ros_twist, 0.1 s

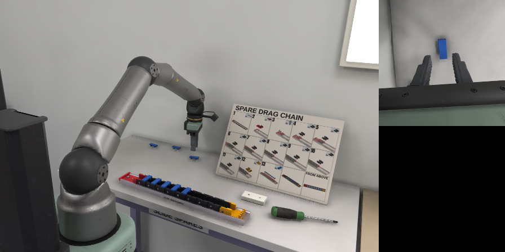R 692 26 60, 0 0 -100, -96 -27 0, 34. Base. Camera -469 -567 603, 83 45 -32, 48 -88 2

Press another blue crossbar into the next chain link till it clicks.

twist: {linear: {x: -0.005, y: -0.008, z: -0.040}, angular: {x: 0.00, y: 0.00, z: 0.00}}
gripper: {position: 0.031}
cmd_vel: {linear: {x: 0.000, y: 0.000}, angular: {z: 0.00}}
